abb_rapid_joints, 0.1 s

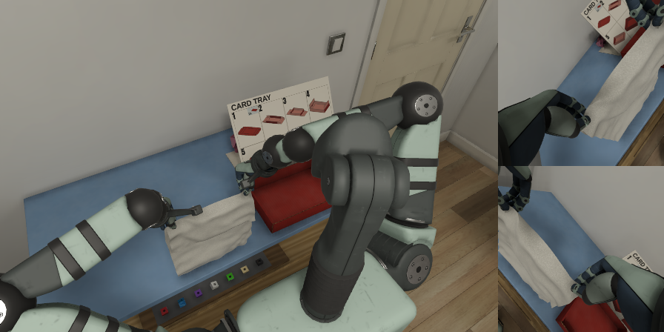R joints 150 24 64 125 55 -14 8, 410 -46 257, -12 10 -99, 98 13 -11, 0, tips 13 37 102, 14 48 105, 3 45 104, -11 41 103. L joints 139 49 74 132 71 -9 -9, 408 153 239, -12 -10 -99, -98 14 10, 0, tips 15 -40 101, 18 -52 105, 3 -52 104, -11 -47 102. Torso joints 764. Base. Camera -87 206 911, 62 -33 -71, -47 -88 0
T_ROB_R: MoveAbsJ [150.1,24.2,64.2,124.8,54.7,-13.8,7.6], vmax, fine, tool0;
T_ROB_R: g_MoveTo 0.0;
T_ROB_R: Set_thumb [12.6,37.4,102.2];
T_ROB_R: Set_index [13.7,47.8,105.4];
T_ROB_R: Set_middle [2.8,44.6,103.6];
T_ROB_R: Set_ring [-10.6,41.2,102.5];
T_ROB_L: MoveAbsJ [139.3,49.0,74.0,132.4,71.3,-9.0,-9.5], vmax, fine, tool0;
T_ROB_L: g_MoveTo 0.0;
T_ROB_L: Set_thumb [14.5,-40.2,101.1];
T_ROB_L: Set_index [17.9,-52.0,105.3];
T_ROB_L: Set_middle [2.7,-51.7,104.4];
T_ROB_L: Set_ring [-10.9,-47.1,101.9];
Set_torso [764.3];
Set_base [0.0,0.0,0.0];

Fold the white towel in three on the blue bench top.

T_ROB_R: Set_thumb [15.7,58.1,91.1];
T_ROB_R: Set_index [16.6,31.2,98.4];
T_ROB_R: Set_middle [3.7,40.2,101.4];
T_ROB_R: Set_ring [-10.6,41.6,102.5];
T_ROB_L: Set_thumb [15.5,-57.0,92.0];
T_ROB_L: Set_index [16.9,-37.6,99.6];
T_ROB_L: Set_middle [3.3,-45.1,101.5];
T_ROB_L: Set_ring [-10.9,-47.0,101.8];
Set_base [0.1,0.0,0.0];
